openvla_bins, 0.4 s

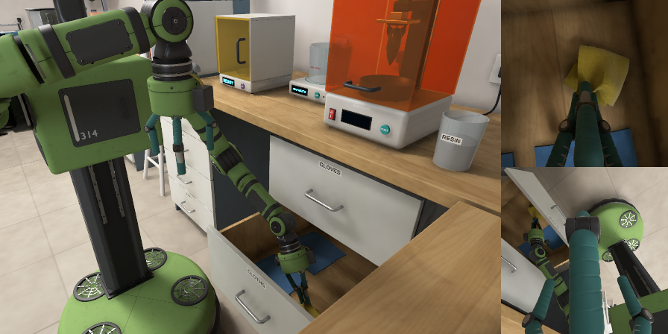R -121 -16 586, 1 88 47, -78 30 -54, 102. L 162 390 953, 28 96 -7, -57 11 -81, 7. Camera 1196, -1 -88 -47

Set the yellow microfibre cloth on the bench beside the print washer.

128 128 128 128 128 128 255 127 126 124 130 124 128 12
